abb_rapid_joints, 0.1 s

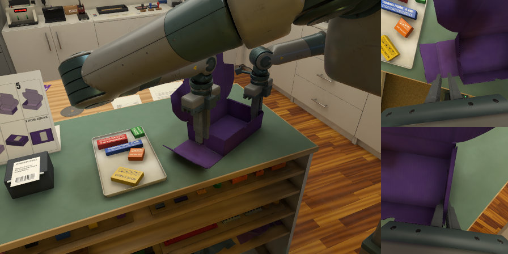R joints 49 29 -82 98 -128 82 -125, 530 -121 25, 0 0 -100, 25 -97 0, 9. L joints 58 42 -91 120 -123 82 -85, 467 181 105, 0 -1 -100, 25 -97 1, 20. Torso joints 933. Base. Camera -184 626 662, 71 -44 -55, -54 -84 -3
T_ROB_R: MoveAbsJ [48.8,29.2,-82.1,98.1,-128.2,82.3,-125.4], vmax, fine, tool0;
T_ROB_R: g_MoveTo 9.0;
T_ROB_L: MoveAbsJ [58.1,42.3,-90.8,119.9,-122.9,82.4,-85.4], vmax, fine, tool0;
T_ROB_L: g_MoveTo 20.0;
Set_torso [933.1];
Set_base [0.0,0.0,0.0];

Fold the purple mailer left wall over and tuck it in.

T_ROB_R: MoveAbsJ [48.5,29.1,-82.3,97.9,-128.7,81.9,-125.2], vmax, fine, tool0;
T_ROB_R: g_MoveTo 0.1;
T_ROB_L: MoveAbsJ [58.2,42.2,-90.8,119.7,-122.7,82.5,-85.5], vmax, fine, tool0;
Set_base [0.2,-0.2,0.0];
